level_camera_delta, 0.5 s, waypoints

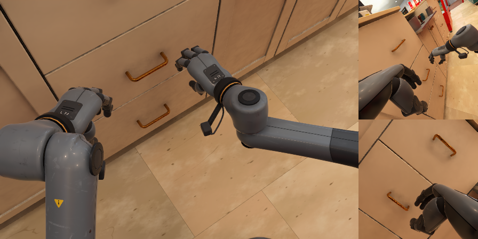R 27 820 486, -28 86 43, -49 -51 71, 32, tips 17 23 123, 26 71 124, 6 73 124, -15 73 121. L -150 668 286, 4 99 10, -23 11 -97, 42, tips 17 -17 124, 26 -76 125, 6 -76 125, -15 -77 121. Camera 1464, 0 91 41, 100 -1 0

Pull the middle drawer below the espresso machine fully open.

R413534523515500511503t500498501i500503500m500501501r500501500 L485493510504527500501t500501500i500500500m500500500r500500500
